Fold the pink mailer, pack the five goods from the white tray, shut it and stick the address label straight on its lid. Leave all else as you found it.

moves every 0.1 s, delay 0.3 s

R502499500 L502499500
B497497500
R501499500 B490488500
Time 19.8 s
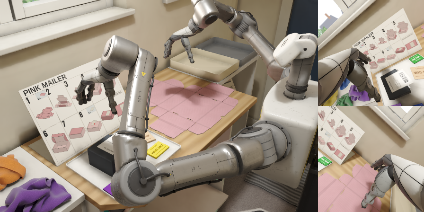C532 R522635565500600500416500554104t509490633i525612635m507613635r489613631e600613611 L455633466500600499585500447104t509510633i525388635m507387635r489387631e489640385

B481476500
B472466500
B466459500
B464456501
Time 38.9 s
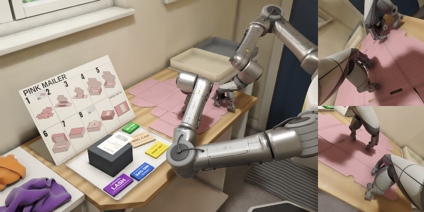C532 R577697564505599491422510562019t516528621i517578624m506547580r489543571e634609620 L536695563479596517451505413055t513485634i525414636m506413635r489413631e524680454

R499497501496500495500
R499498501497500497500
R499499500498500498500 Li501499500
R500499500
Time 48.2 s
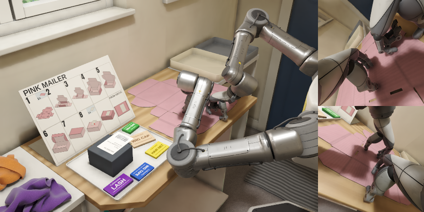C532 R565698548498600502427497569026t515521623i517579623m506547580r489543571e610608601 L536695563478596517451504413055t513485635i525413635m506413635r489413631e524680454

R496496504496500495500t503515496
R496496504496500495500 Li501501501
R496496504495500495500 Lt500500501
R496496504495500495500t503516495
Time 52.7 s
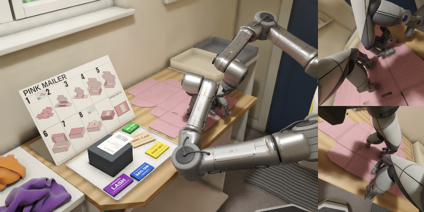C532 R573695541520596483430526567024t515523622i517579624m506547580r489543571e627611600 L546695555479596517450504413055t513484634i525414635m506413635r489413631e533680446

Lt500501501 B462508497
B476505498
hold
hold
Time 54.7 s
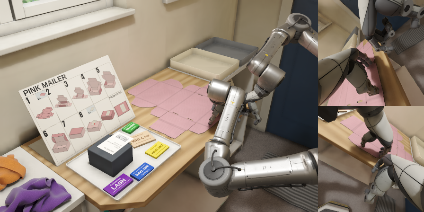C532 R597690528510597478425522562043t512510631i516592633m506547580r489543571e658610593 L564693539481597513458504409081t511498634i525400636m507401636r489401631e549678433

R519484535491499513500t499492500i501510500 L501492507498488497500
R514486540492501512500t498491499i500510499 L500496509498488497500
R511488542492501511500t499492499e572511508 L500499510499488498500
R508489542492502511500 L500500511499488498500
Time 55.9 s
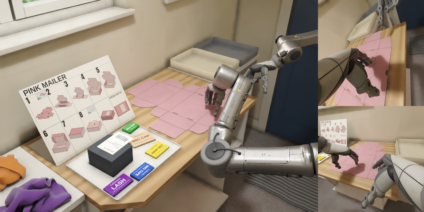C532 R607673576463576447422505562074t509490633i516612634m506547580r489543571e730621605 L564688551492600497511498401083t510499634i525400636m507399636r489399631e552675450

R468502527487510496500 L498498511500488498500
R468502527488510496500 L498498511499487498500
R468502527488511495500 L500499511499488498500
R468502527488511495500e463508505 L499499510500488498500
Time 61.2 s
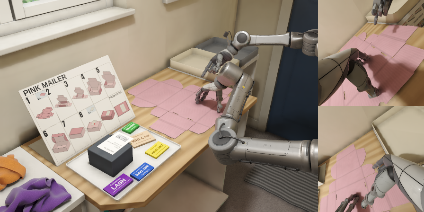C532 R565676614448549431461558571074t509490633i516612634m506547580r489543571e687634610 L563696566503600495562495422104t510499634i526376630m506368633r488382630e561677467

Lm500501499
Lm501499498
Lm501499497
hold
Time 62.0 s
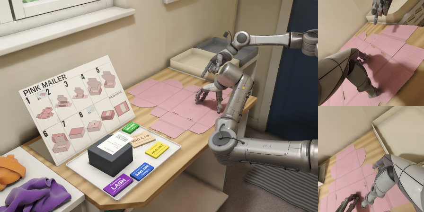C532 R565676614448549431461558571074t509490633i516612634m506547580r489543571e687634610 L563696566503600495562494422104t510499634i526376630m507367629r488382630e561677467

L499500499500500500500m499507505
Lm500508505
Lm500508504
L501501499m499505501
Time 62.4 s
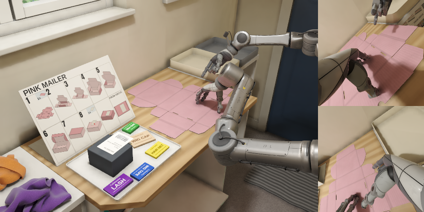C532 R565676614448549431461558571074t509490633i516612634m506547580r489543571e687634610 L563696566501600497562496422104t510499634i526376630m506369634r488382630e561678466

L501501499m499499498
Li501493496m499488495r498488495
Lt501491501m499483491r496484493
Lt502490501i501493496m499484491r496484492
Lt501493501i501493496m500485490r497485491
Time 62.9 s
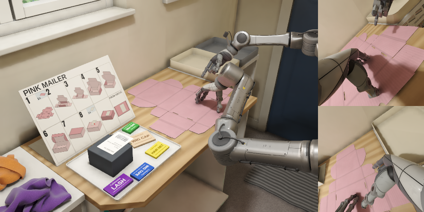C532 R565676614448549431461558571074t509490633i516612634m506547580r489543571e687634610 L563696566502600496562496422104t511499634i526376630m506369633r488381630e561677466

Li500493496m500493496r498486490
Lt500499500i500494496m501496498r499489492
Li500494495m500497498r499492494
Li501494495m500496497
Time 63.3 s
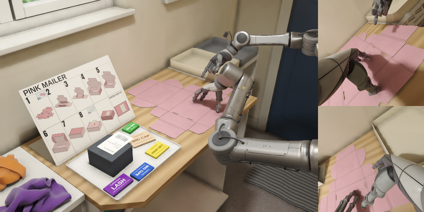C532 R565676614448549431461558571074t509490633i516612634m506547580r489543571e687634610 L563696566503600495562495422104t512492635i527368625m505346621r483359618e561677467

Lt500498500i501494495
Lt500497500i501494495
Lt501497499i501494495
Lt501496500i501494495
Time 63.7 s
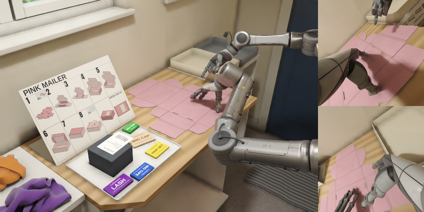C532 R565676614448549431461558571074t509490633i516612634m506547580r489543571e687634610 L563696566503600495562494422104t512492635i527364623m505342618r482348611e561677467

Lt500497501i500494495
L500498498500500499500t500497502i500494495
L502495496500500496500t500497502i500494495
L503492494499500494500t500497501i501494495
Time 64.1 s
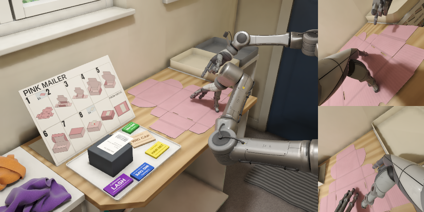C532 R565676614448549431461558571074t509490633i516612634m506547580r489543571e687634610 L563696566503600495562495422104t512489636i527361620m505341618r482348611e561677467

L503490493499500493500t500498500i501494495
L502491493499501492500i501496496m500500499
L502494494499501492500i500497497
L501497494498501492500i500497497m500499499
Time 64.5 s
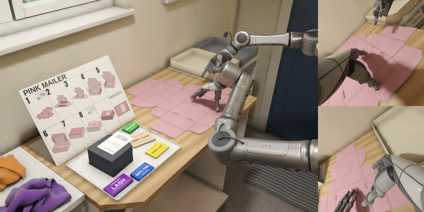C532 R565676614448549431461558571074t509490633i516612634m506547580r489543571e687634610 L564694564509599494562490422104t512486638i528354615m505341618r482348611e561677466

L501498494498500492500m500499499
L501498494499500493500
hold
hold
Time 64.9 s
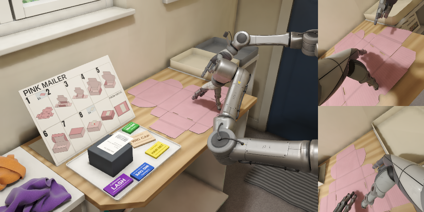C532 R565676614448549431461558571074t509490633i516612634m506547580r489543571e687634610 L565692562521597492559481422104t512485637i528351612m505340616r482348611e560677466

hold
L500500499500500499500
L500502498
L500503498
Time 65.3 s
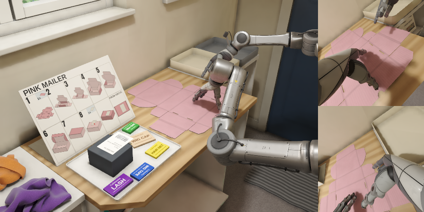C532 R565676614448549431461558571074t509490633i516612634m506547580r489543571e687634610 L566692561525596491558478422104t512485637i528351612m505340616r482348611e560677465

L501504499
L501503499
L500503499
L500503499
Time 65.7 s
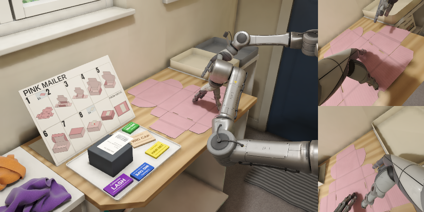C532 R565676614448549431461558571074t509490633i516612634m506547580r489543571e687634610 L566693561526596491558477422104t512485637i528351612m505340616r482348611e560678465

L500503498
L500504498m499500500
L500503499500500500500
Lm497502501
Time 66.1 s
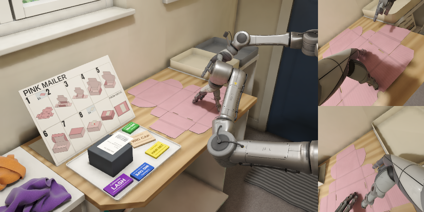C532 R565676614448549431461558571074t509490633i516612634m506547580r489543571e687634610 L566695561526596492558478422104t512485637i528351612m506340615r482348611e560679464

L500502499m497503502
Lm496503503
L500503498m496503504
Lm497504505
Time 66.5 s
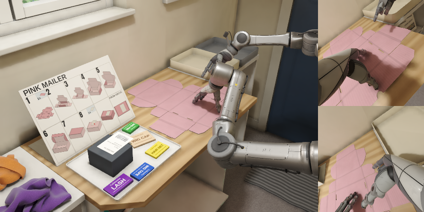C532 R565676614448549431461558571074t509490633i516612634m506547580r489543571e687634610 L566695561525597493558479421104t512485637i528351612m505340615r482348611e560679464

hold
L500503499m498505505
Lm498505504
Lm498503502
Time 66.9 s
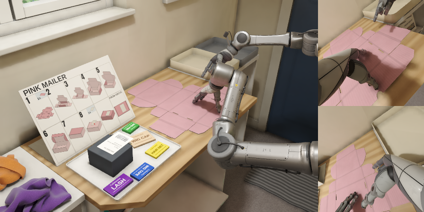C532 R565676614448549431461558571074t509490633i516612634m506547580r489543571e687634610 L566695561524597494558480421104t512485637i528351612m505340616r482348611e560680464

L501503498m498501500
L502502497m499502501
L503502495m499503502
L504502494m500505504
L506502493m500507507
L508501492m500507508r500501500
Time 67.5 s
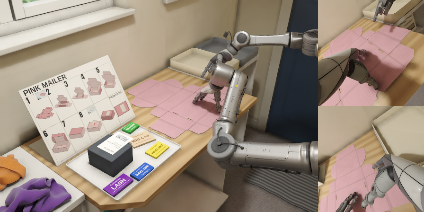C532 R565676614448549431461558571074t509490633i516612634m506547580r489543571e687634610 L566696561524597493558480421104t512485637i528351612m505339614r482348611e560680463

L509501491m500506507r500499498
L510502491m501507508r500500499
L509502491m501510510
L508502492m501513512r500501501
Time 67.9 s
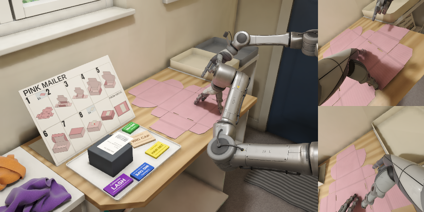C532 R565676614448549431461558571074t509490633i516612634m506547580r489543571e687634610 L569696559525597493558480421104t512485637i528351612m505338613r482348610e560682462

L505502494m500510509
L503503496m499507506
Lm498504503
Lm497503502
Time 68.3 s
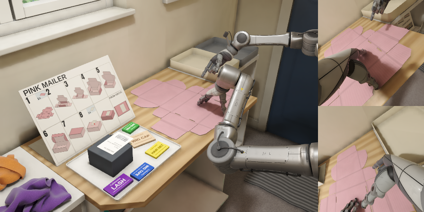C532 R565676614448549431461558571074t509490633i516612634m506547580r489543571e687634610 L572696556524597494558480421104t512485637i528351612m506339616r482348610e560683461

Lm496505503
Lm496507506
L500504498m496510509
L500505498m496510510r500500501
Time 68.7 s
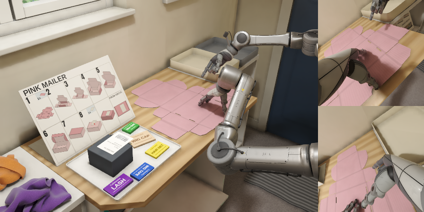C532 R565676614448549431461558571074t509490633i516612634m506547580r489543571e687634610 L572696556524597493558480421104t512485637i528351612m505338612r482348610e560683461

Lm497509509r501502503
L500505498
L500506498m498510510
Lm498511510r501501501
Lt500498500m499512511r501500500
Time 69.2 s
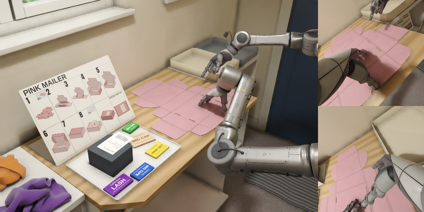C532 R565676614448549431461558571074t509490633i516612634m506547580r489543571e687634610 L572696556524597494558481421104t512485637i528351612m505338614r482349611e560684460

Lt501497500m499513511r500500499
Lt501496500r499499497
Lm498512510r499498497
L501506497t501496500m497512510r499499499
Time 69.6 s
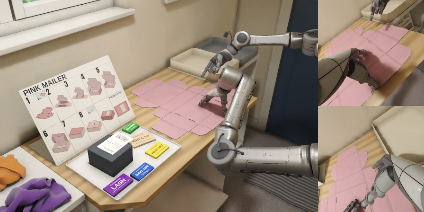C532 R565676614448549431461558571074t509490633i516612634m506547580r489543571e687634610 L572696556523597495558482421104t513484637i528351612m505339615r483349611e560684460

L502506496t501496500r500500501
L503506496
L504505495
L505505494
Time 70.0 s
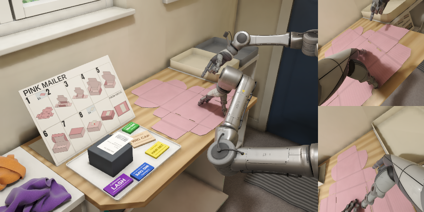C532 R565676614448549431461558571074t509490633i516612634m506547580r489543571e687634610 L572696556523597495558482421104t513481637i528351612m505338614r482348609e560684460

L506506493
L507506493
L508505492
L508505492m501504504r500501501
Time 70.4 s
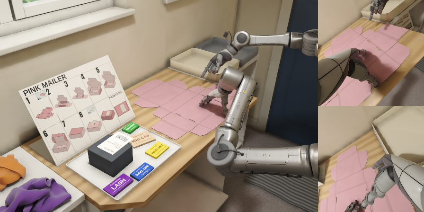C532 R565676614448549431461558571074t509490633i516612634m506547580r489543571e687634610 L574696554523597495559482421104t514478637i528351612m504337613r482348609e560685459

L508506492t500498500m503507506
L508506493t500497500m504510509
L508505493m504514513r500503503
L508505493m502514513r500505506
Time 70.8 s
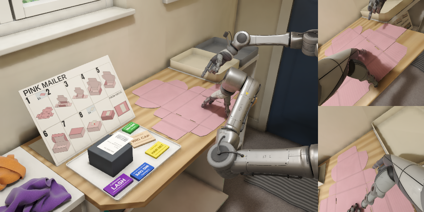C532 R565676614448549431461558571074t509490633i516612634m506547580r489543571e687634610 L577697552523597495559482421104t514478637i528351612m505335611r482347609e560686458

L508505493t501497500m499514513r500507507
L508505493m496514513r500508508
L507506493m494515512r500506506
L500499499500500500500m492515512r500504503
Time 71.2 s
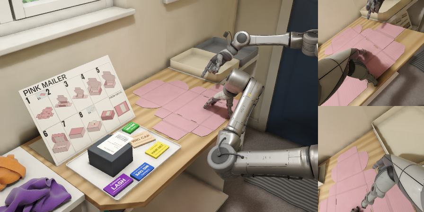C532 R565676614448549431461558571074t509490633i516612634m506547580r489543571e687634610 L579697550523597495559482421104t514474637i528351612m508338613r482348610e560687458

Lm492515512r500500499
Lt500499500m493510509r501496495
Lt501497499m496503503r500497497
Lt501496499m499498499
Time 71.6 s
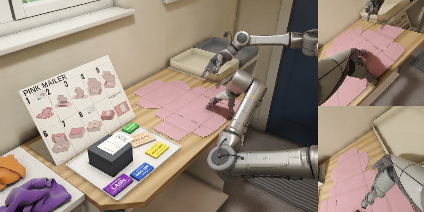C532 R565676614448549431461558571074t509490633i516612634m506547580r489543571e687634610 L580696550521598497559485421104t514474637i528351612m503345620r482352613e560688457

Lm502495495
L497499498496500498500t500498500m504492492e496491501
L494493498495500497500t500498500m505491490e490477501
L489485498493500497500t500497500m505494493e486465501
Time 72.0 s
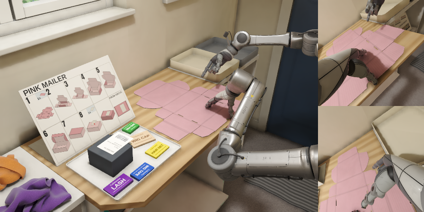C532 R565676614448549431461558571074t509490633i516612634m506547580r489543571e687634610 L580696550522598496559484421104t515471636i528351612m504341617r482349610e560688457

L485479497491501497500m500502501e486459503
L479482503493500497500m497505506
L472490513496499498500m497505505e499477509
L468497519498498500500m498503503
